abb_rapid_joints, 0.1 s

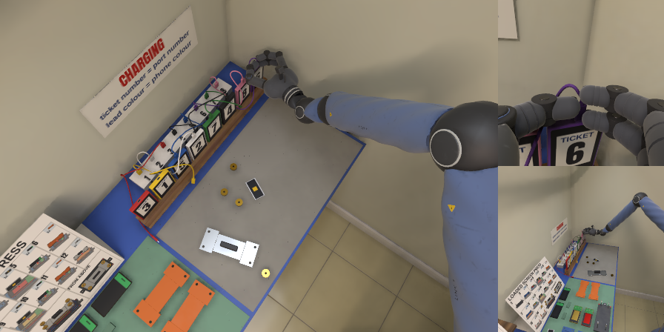R joints 3 121 -86 87 25 -40 -122, 263 -1291 1006, 39 -90 -18, -91 -41 6, 0, tips 0 -13 159, 15 8 159, -15 12 161. Torso joints 595. Base. Camera 427 -610 1880, -8 -35 -94, -98 19 1
MoveAbsJ [3.4,120.7,-85.7,86.9,25.5,-39.7,-121.8], vmax, fine, tool0;
g_MoveTo 0.1;
Set_thumb [0.0,-12.6,158.6];
Set_index [15.2,7.8,159.2];
Set_middle [-15.2,12.3,161.4];
Set_torso [595.4];
Set_base [0.0,0.0,0.0];

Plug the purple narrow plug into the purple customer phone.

MoveAbsJ [3.1,120.0,-86.0,86.6,26.7,-39.8,-122.3], vmax, fine, tool0;
g_MoveTo 0.0;
Set_thumb [0.0,-4.7,153.8];
Set_index [15.2,3.6,156.8];
Set_middle [-15.2,2.9,156.6];
